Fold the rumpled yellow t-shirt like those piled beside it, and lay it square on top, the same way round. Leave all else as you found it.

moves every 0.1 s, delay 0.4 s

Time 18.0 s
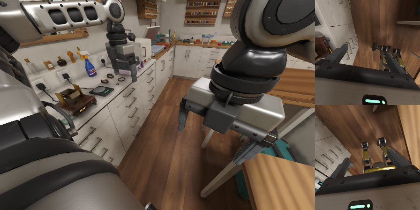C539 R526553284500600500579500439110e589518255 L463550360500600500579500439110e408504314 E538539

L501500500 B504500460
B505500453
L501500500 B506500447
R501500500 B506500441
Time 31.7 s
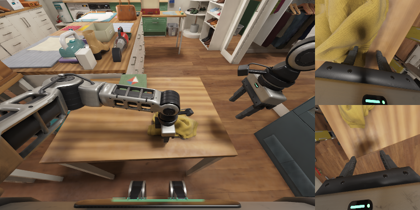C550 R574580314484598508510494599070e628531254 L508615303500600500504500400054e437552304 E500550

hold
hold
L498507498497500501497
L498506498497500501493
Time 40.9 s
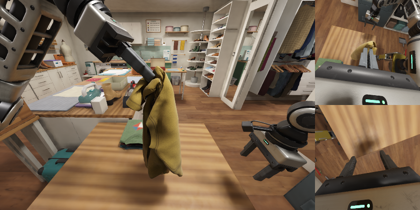C528 R578588307485598508515494599070e629539244 L496514309571571499499500400004e409527298 E503528

hold
hold
hold
hold
hold
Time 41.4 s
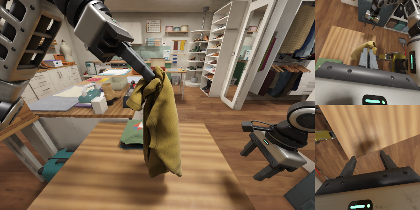C528 R578588307485598508515494599070e629539244 L496514309571571499499500400004e409527298 E503528

hold
hold
hold
hold
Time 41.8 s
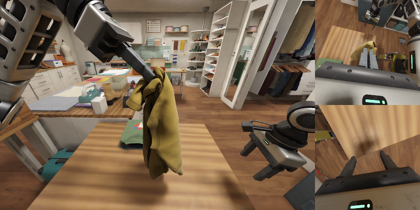C528 R578588307485598508515494599070e629539244 L496514309571571499499500400004e409527298 E503528

hold
hold
hold
hold
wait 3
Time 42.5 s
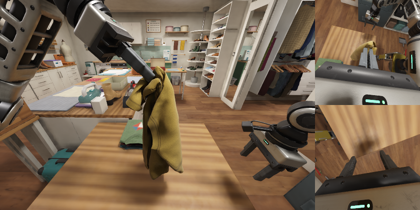C528 R578588307485598508515494599070e629539244 L496514309571571499499500400004e409527298 E503528

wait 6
R498500500501501501500 L501500502500498499500
R496499500501501503500 L501499503501495499500
R494499500501501505500 L502499504501493499500
R493498501502502506503 L503499506501491499500
R491497501503502508500 L504500508501488499500
R490497501503502509495 L504499508501486499500
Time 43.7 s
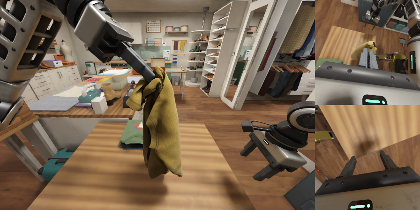C528 R577588307484598509516494599070e629539244 L497514310571570500500500400004e409527298 E503528

R490497501503503509500 L504498508501486499500e496491496
R490497501503503509500 L504498508501486499500
R489497501503503509500 L503498508502486499500
R489497501503503509500 L503498508502486498500
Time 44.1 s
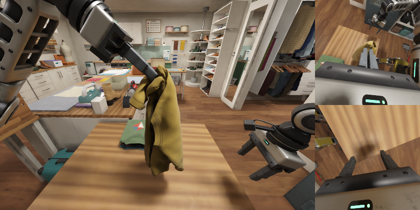C528 R574587307476596512519493598073e629539241 L498514312571570511514501401004e408526297 E503528

R490497500503502509500 L503499508501486498500
R490497500503502509503 L502499508501486499500
R490497501502503509500 L502498508502486499500
R490497502503503510494 L503498509501486499500
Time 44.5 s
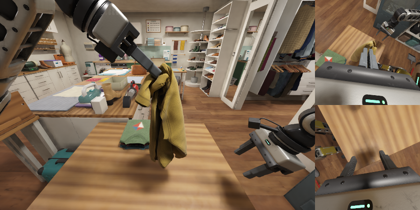C528 R570586308463591517524491597068e630538238 L499513316568568527535503406004e407522296 E503528

R491497502503502510500 L503499509501486499500
R491496501503502509500 L503499508501486499500
R490495501503503509500 L502499508502486499500
R490496501503503509500 L501499508502486498500
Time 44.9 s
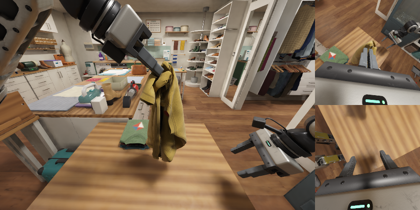C528 R565584308452585522529491595071e630538234 L500512319562566542554504416004e408518295 E503528

R490497501503503509500 L501499508501486498500
R490497501502502509503 L501499507501485499500
R490496501503502509500 L502499507501485499500
R491496501503503509495 L502499508501486499500
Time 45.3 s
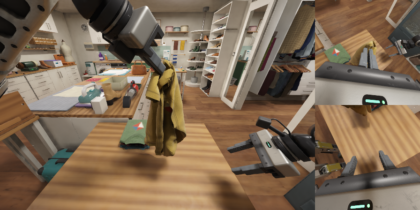C528 R561582308442576528534491594065e630537231 L502512323553564556570504429004e411514296 E503528

R491496500503503509500 L502499507502486499500
R491495501503503509496 L502499507502486499500
R491495501503502509500 L502498507501486499500e514487499
R490496501503502510500 L501498507501486499500
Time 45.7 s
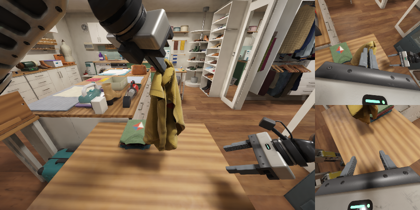C528 R556581309433566533539493592068e630537229 L502512326540562567584503446004e416510296 E503528

R490496501503503510500 L501498507502486499500
R491495501503503509500 L501499507501486499500
R491495500502502509503 L501499507501486498500
R491496501502502509500 L501499506501486499500e514486496
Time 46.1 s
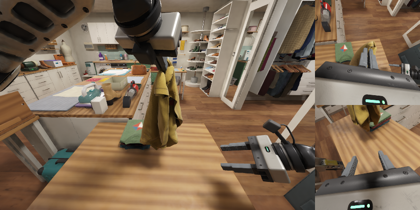C528 R552579309426555539543494590062e630536227 L503511330526561575594503465004e422505296 E503528

R492496501503502508496 L501499505502488499500e512481492
R494496500503502507495 L500499504501489499500e510482491
R495498500502502505500 L500499504501492499500e508487492
R497499501501501504500 L500499503501495500500e506491494
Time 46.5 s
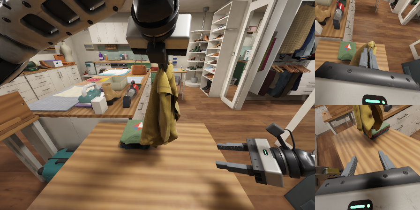C528 R549577309421544543547497588063e630537227 L503511333513559580599502483004e429501297 E503528

L500500501500497500500
hold
R499500500
hold
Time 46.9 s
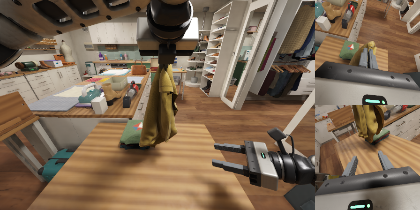C528 R545576310418533548550500586060e630537227 L504510335498557582600500502004e434494293 E503528

hold
hold
hold
hold
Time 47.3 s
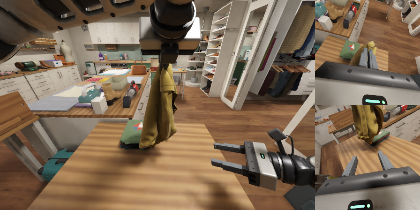C528 R545576310418531548550500586060e630537227 L504510335496557582600500505004e435493293 E503528

hold
hold
hold
hold
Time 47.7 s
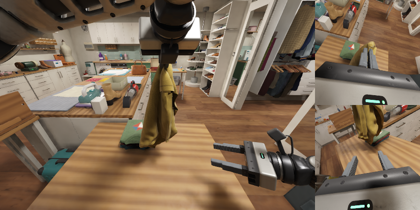C528 R545576310418531548550500586060e630537228 L504510335496557582600500504004e435493293 E503528

hold
hold
hold
hold
hold
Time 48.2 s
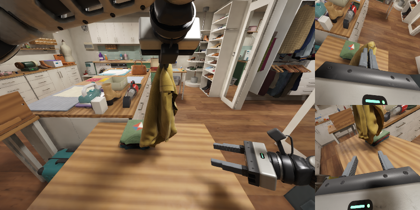C528 R545576310418531548550500586060e630537228 L504510335496557582600500504004e435493293 E503528

hold
R499498504
R497497510500500500503
R495496516
R494495520500501500492
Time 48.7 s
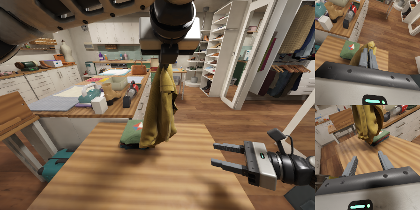C528 R545576310418531548550500586060e630537228 L504510335496557582600500504004e435493293 E503528

R492494524
R491493527500500500500
R491493529
R492494528500500500496
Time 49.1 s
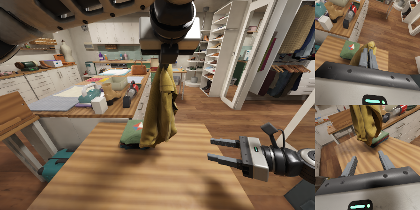C528 R543575315418531548550500586063e630539231 L504510335496557582600500504004e435493293 E503528

R492495525e494499526
R493495522
R495495517
R497497510
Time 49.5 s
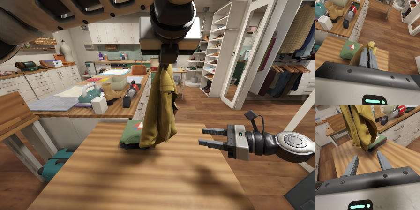C528 R539572327418531548550500586051e629542243 L504510335496557582600500504004e435493293 E503528

R499498505
R499499502500500500503
hold
R500500500500500500496
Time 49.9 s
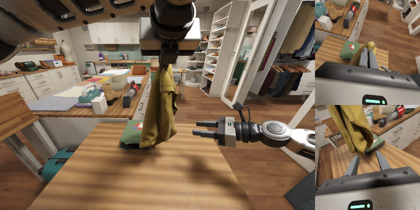C528 R537570335418531548550501586051e626542252 L504510335496557582600500504004e435493293 E503528

hold
hold
R499499504501499500500
R498498509501497500500
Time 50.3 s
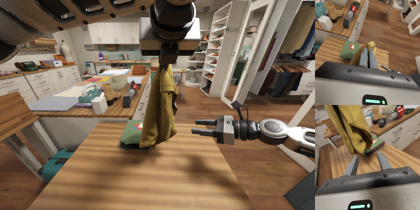C528 R536569336418531548550501586054e626542254 L504510335496557582600500504004e435493293 E503528

R496497514500494501500
R493497517500492502496
R490497519501490502500e486516525
R488497520501489502494e482517529
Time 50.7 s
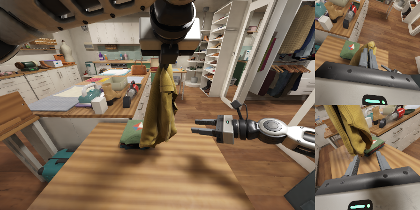C528 R536569338417530547549500587050e625543254 L504510335496557582600500504004e435493293 E503528

R486498518500489502500e480518528
R485498515501489502500e478518527
R484499512501489502500e477517525
R483499510501489502500e477513523
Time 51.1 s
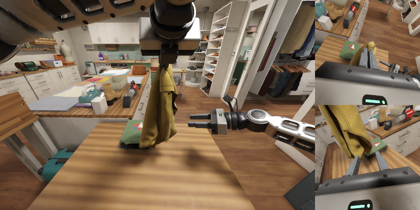C528 R532568345411528536537500593044e621547263 L504510335496557582600500504004e435493293 E503528

R482500507500492501500e480509519
R481501505500496500503e485505514
R479502504e488503511
R478503505500500500497e488502510
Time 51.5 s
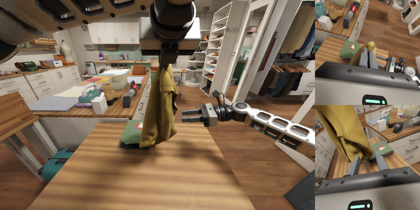C528 R526567351405525520521501598044e612555275 L504510335496557582600500504004e435493293 E503528

R478504504e489501509
R480505503e490502507
R485504501e493502505
R490503500
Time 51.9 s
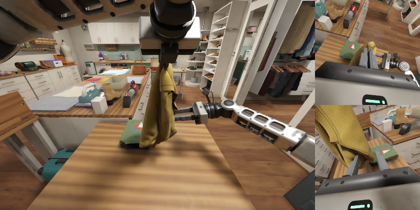C528 R517567353404524514515501599047e604557281 L504510335496557582600500504004e435493293 E503528

R494501500
R498500500
hold
hold
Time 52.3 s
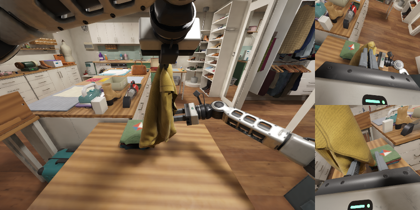C528 R509569354404525514515501599043e600558285 L504510335496557582600500504004e435493293 E503528

hold
hold
hold
R500500500500500500489
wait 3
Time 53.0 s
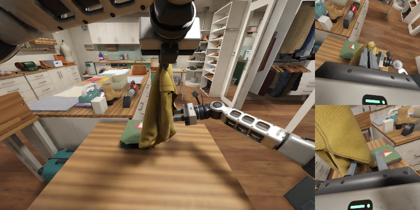C528 R508570354404525514515501599043e599558285 L504510335496557582600500504004e435493293 E503528

hold
hold
hold
hold
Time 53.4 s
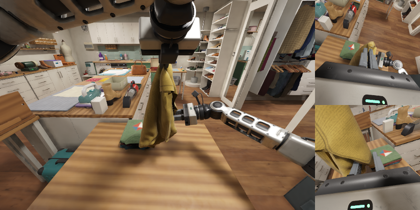C528 R508570354404525514515501599032e599558285 L504510335496557582600500504004e435493293 E503528

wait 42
R500500500500500500490
hold
R500500500500500500497
hold
hold
hold
